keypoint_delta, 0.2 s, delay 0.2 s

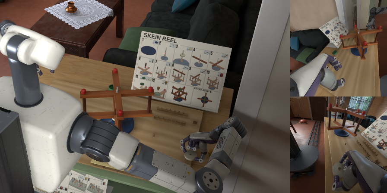R 239 1165 1047, -31 90 -30, -70 0 72, 26, tips 15 19 109, 16 76 110, 6 45 63, -11 43 56, -22 42 51. L -358 996 1343, 17 94 -30, -88 0 -48, 33, tips 15 -23 124, 23 -71 125, 6 -70 125, -10 -40 66, -21 -39 60. Base. Camera 1928, 4 64 77, 100 -6 0

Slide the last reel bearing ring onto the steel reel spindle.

R496496501498501505504501498t501502500i500497499m500499501r500500500l500500500 L500500500496500498504500502t500501500m500500500r500500500l501499500 B500500500
